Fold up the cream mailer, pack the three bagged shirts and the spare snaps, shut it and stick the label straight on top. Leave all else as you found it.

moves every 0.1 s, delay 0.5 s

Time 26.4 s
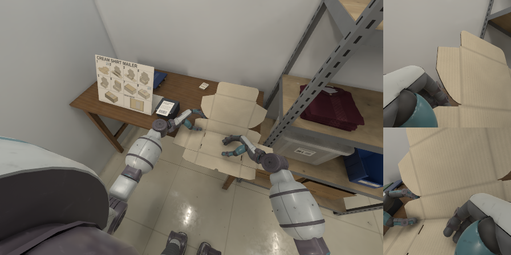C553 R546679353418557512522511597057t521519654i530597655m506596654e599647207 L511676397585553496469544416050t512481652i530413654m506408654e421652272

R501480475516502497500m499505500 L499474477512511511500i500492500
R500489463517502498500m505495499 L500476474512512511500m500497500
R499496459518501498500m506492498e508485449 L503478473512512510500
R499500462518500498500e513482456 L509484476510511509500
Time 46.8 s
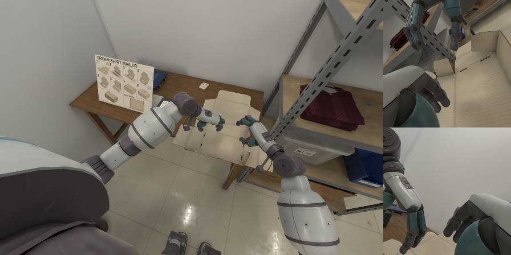C553 R558651357469577556487438577057t521520653i530597655m505597654e586652197 L524664375505599514401507489069t521487653i530397655m506397654e409637301

R490535497487509500500e500501505 L490492511486486501500
R495520498492505500500e502500503 L489493511486486502500
R498506499 L488494512487486502500
L488494512487487501500
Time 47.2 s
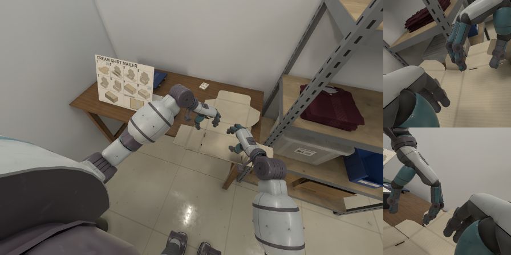C553 R548668353476588540503459591057t521520653i530597655m505597654e565656196 L518660378503600493406501466069t521487653i530397655m506397655e411636303

L488496513486487501500
L489496514486486501500
L489497515486486501500
L488499514486487501500
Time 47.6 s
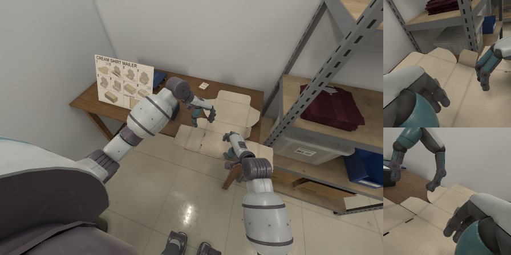C553 R546675352478592533509468594057t521520653i530597655m505597654e565656198 L514657382505597475414491449069t521487653i530397655m506397654e413635306

L488498514487487501500
L489499514487486501500
L490499514487486501500
L489499515487486501500
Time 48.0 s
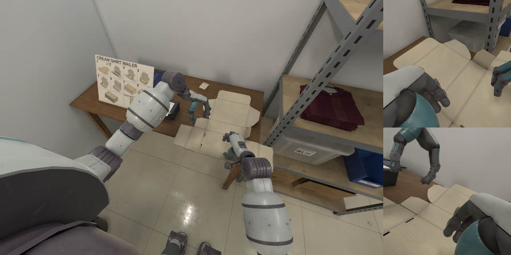C553 R546675352478592533509468594057t521520653i530597655m505597654e565656197 L509655387511589457426479437069t521487653i530397655m506397655e416634309

L489501515486486502500
L489503514486486502500
L490504514487487501500
L490507513487487501500
